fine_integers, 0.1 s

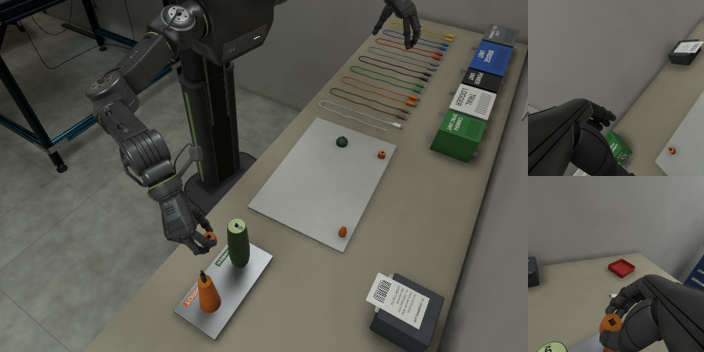R 605 -555 219, 30 37 -88, 77 -64 -1, 19, tips 12 22 104, 20 52 106, 5 55 105, -9 35 47, -18 35 43. L 566 107 371, 0 0 -100, -100 0 0, 81, tips 13 10 103, 18 -89 104, 3 -90 105, -11 -90 102, -24 -88 86. Base. Camera 951 -752 828, -47 47 -75, 71 70 0
60478,-55501,21859,-25786,-12152,-6521,1903,1232,2151,10438,2043,5160,10553,509,5469,10535,-854,3525,4692,-1839,3548,4290,56553,10690,37098,-22222,22195,32,8060,1266,1034,10330,1773,-8906,10425,334,-8956,10524,-1053,-9009,10211,-2366,-8789,8573,0,0,0

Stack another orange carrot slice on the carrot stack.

62200,-59497,19914,-26270,-11613,-6540,433,1358,3633,10042,1904,4363,10281,490,4802,10307,-861,3537,4664,-1791,3507,4291,56548,10713,37092,-22228,22203,21,8060,1266,1034,10330,1773,-8906,10425,334,-8956,10524,-1053,-9009,10211,-2366,-8789,8573,-2,-4,-2
